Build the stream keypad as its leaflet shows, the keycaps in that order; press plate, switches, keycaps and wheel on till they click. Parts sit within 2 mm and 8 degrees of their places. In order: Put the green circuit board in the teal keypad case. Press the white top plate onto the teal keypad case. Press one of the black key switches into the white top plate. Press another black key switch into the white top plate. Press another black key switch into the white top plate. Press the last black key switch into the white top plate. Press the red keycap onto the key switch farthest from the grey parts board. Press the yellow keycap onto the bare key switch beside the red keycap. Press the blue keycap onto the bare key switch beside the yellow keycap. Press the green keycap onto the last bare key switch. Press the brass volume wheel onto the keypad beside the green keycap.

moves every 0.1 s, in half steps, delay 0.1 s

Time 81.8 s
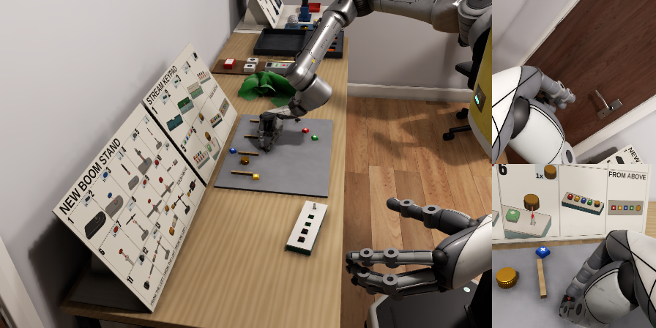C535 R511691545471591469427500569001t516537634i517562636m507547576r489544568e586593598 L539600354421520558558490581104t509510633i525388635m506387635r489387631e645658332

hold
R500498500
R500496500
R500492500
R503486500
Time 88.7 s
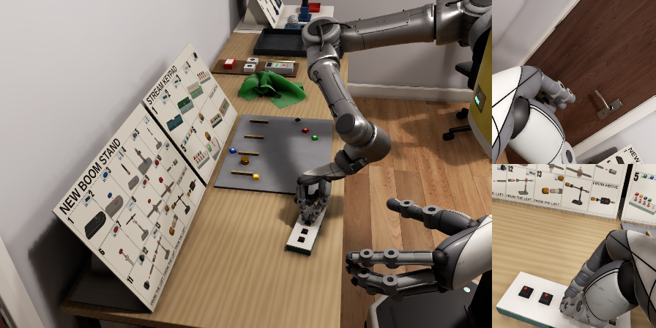C535 R534686457483591462409500541000t517542634i518558636m507547580r489544571e551609544 L539600354421520558558490581104t509510633i525388635m506387635r489387631e644658332

R501500501t500505498i501493497
R501502501t500506497i501491497m500500498r500500499
R501504501t501510497i501490497m500500497r500500498
R503510500t501511497i501495498r500500497
R503514500t501512497m500500498
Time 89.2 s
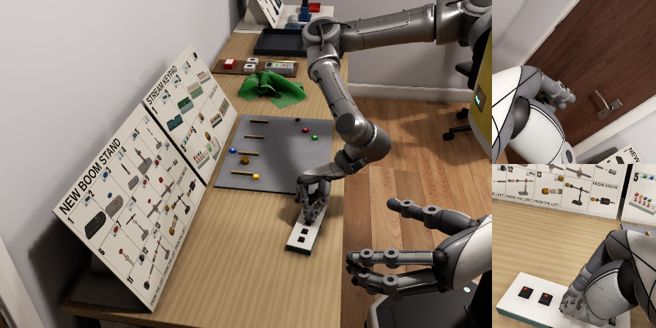C535 R534686457483591462409500541000t517543635i518553635m507548578r489544569e551609544 L539600354421520558558490581104t509510633i525388635m506387635r489387631e644658332

R501518501t501510497
R501520501
R501522501
R501520501t501507498i501491497
R500522500
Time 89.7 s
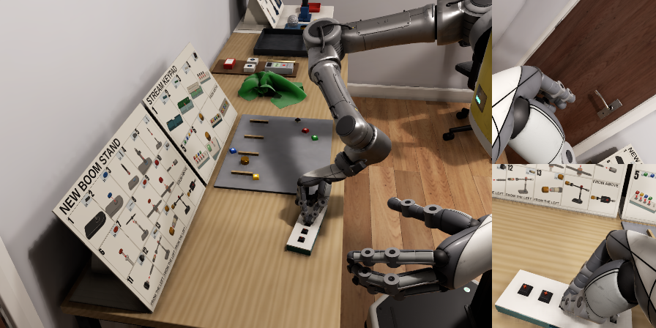C535 R534687457482591461409500541000t518545634i518555635m507548577r489544568e552610544 L540600354421520558558490581104t509510633i525388635m506387635r489387631e644658332

R500520500
R500514500
R500506500
R501498499
R501488499
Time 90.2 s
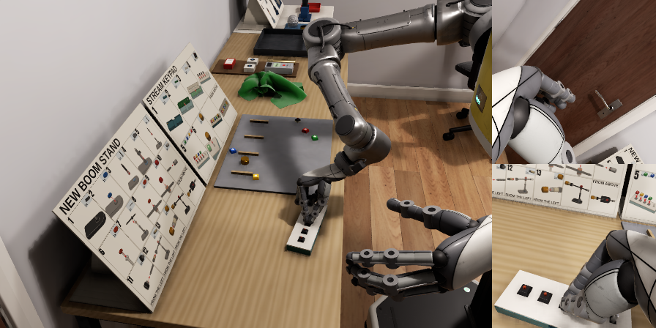C535 R534687457483591462409500541000t517544635i518553635m507548577r489544568e551609544 L539600354421520558558490581104t509510633i525388635m506387635r489387631e644658332

R503480500
R503476500t501508497i501494498
R504480502t501509497i501493498m500500499r500500499
R501488501t501509497
Rt501510497i502491497
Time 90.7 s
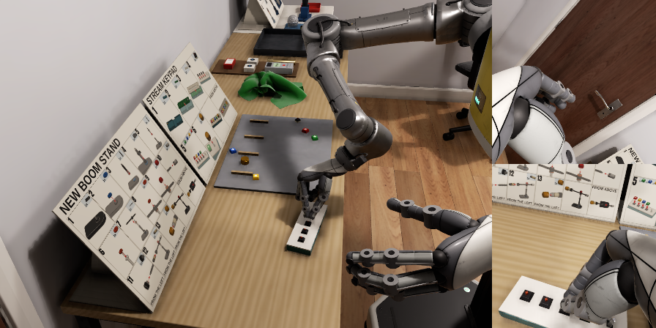C535 R534683457483591462409500541000t517543635i518555635m507548576r489544567e551606544 L539600354421520558558490581104t509510633i525388635m506387635r489387631e644658332

Rt501513495i502488495m500500499r500501499
R501498501t501514495i502486495
Rt501515495m500500499
R503496503t502516494i503486494m500500499r500500499
R503488509t501510496i502492497m500500501r500500501
R502480517500502500500t499498498i499506500m500499503r500499503
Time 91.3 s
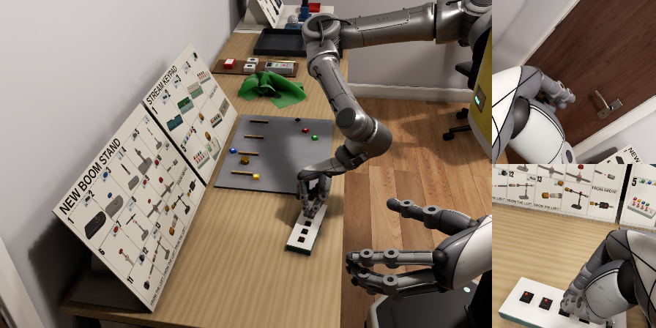C535 R534682457483591462409500541000t517544634i520555636m507548575r489544566e551606545 L539600354421520558558490581104t509510633i525388635m506387635r489387631e644658332

R503474538500504500500t498489500i497514501m500499505r500499505
R504470560501506499500t498489500i498514500
R505474584504510499500i498509500
R506480599504512499500
R507488609504512499500
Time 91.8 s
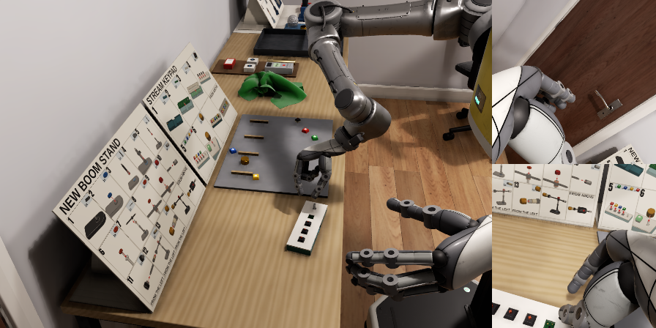C535 R535676474481592465412500547008t516533634i516568635m507547580r489543571e555598559 L539600354421520558558490581104t509510633i525388635m506387635r489387631e644658332

R507492609503512497500
R507496609503512497500
R507498609503512497500
R507500612506512497500
R507498609506512497500e558466572
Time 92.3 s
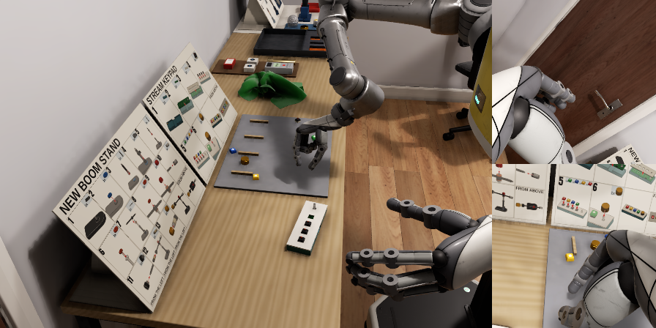C535 R536675503480593470417500556009t516532634i516568635m507547580r489543571e568591582 L539600354421520558558490581104t509510633i525388635m506387635r489387631e645658332

R506498608504512499500e563466569
R507498609503512497500e569466567
R506500610503512497500e574468563
R506500610503512497500e578464561
R506496610503512497500
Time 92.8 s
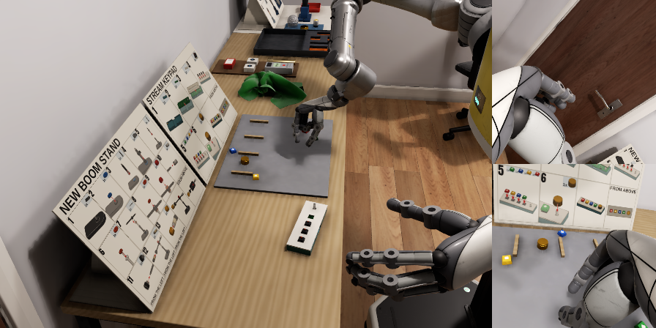C535 R538675532479594474424500565009t516532634i516568635m507547580r489543571e587582599 L539600354421520558558490581104t509510633i525388635m506387635r489387631e644658332

R509498611504512499500
R509500608504512499500
R506500608504512496500
R505502609504512496500
R506506608503512497500
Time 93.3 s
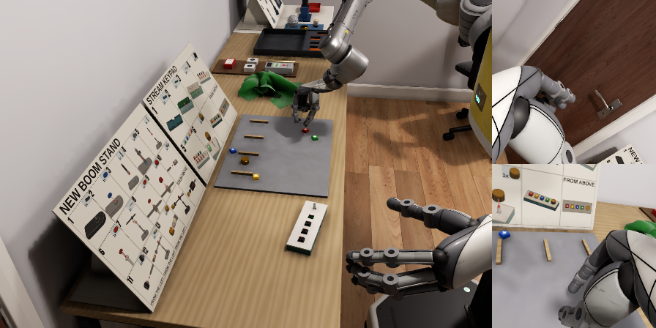C535 R540675561479596480431500573009t516532634i516568635m507547580r489543571e608575609 L539600354421520558558490581104t509510633i525388635m506387635r489387631e645658333

R506514608503512497500e551484515
R508522603503512497500
R505530586503510497500
R506536567501508499500
R503534538503506500500
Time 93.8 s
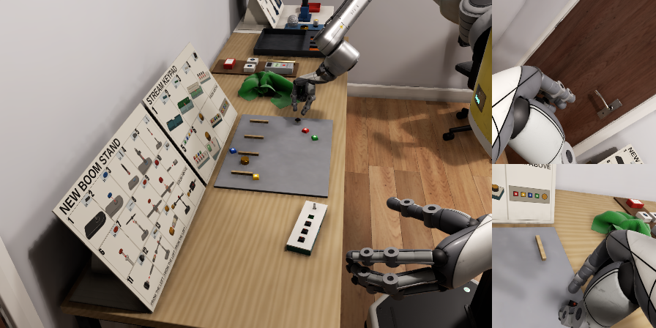C535 R541682585480596483438501578009t516532634i516568635m507547580r489543571e617574612 L539600355421520558558490581104t509510633i525388635m506387635r489387631e645658332

R504526518
R501514504
hold
hold
hold
hold
